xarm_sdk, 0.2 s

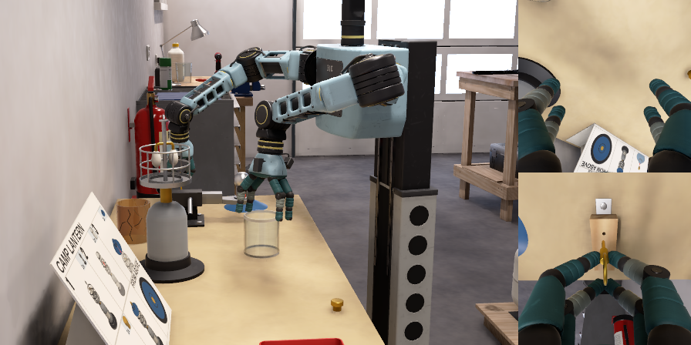R 450 -443 94, -3 -20 -98, 99 -17 0, 5, tips 18 -11 131, 19 10 132, -19 6 130, -19 -6 130. L 364 249 166, 13 10 -99, -60 80 0, 99, tips 19 58 131, 19 -57 131, -19 -57 132, -19 57 131. Base. Camera 783 1776 614, -25 -94 -22, -97 26 0
right.set_servo_cartesian([450.4, -442.5, 94.2, 179.9, 11.9, 80.2])
right.set_gripper_position(35)
right.move_thumb(18.5, -10.7, 131.0)
right.move_index(18.6, 10.1, 131.7)
right.move_middle(-18.6, 5.5, 130.3)
right.move_ring(-18.6, -6.5, 130.1)
left.set_servo_cartesian([363.7, 248.7, 166.4, 179.9, 9.8, -142.9])
left.set_gripper_position(752)
left.move_thumb(18.7, 57.6, 131.2)
left.move_index(18.6, -57.5, 131.2)
left.move_middle(-18.6, -57.4, 131.5)
left.move_ring(-18.6, 57.5, 131.1)
base.move(0.0, 0.0, 0.0)

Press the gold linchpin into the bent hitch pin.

right.set_servo_cartesian([449.8, -440.9, 97.4, 180.0, 11.9, 80.2])
right.set_gripper_position(0)
right.move_thumb(18.5, -4.6, 128.8)
right.move_index(18.6, -2.3, 126.3)
right.move_middle(-18.6, -2.2, 126.6)
right.move_ring(-18.6, 1.1, 126.5)
left.set_servo_cartesian([363.6, 248.8, 166.4, 180.0, 9.7, -142.9])
left.set_gripper_position(750)
left.move_thumb(18.7, 56.9, 131.2)
left.move_index(18.6, -56.9, 131.2)
left.move_ring(-18.6, 57.7, 131.1)
base.move(-0.2, -0.1, 0.0)
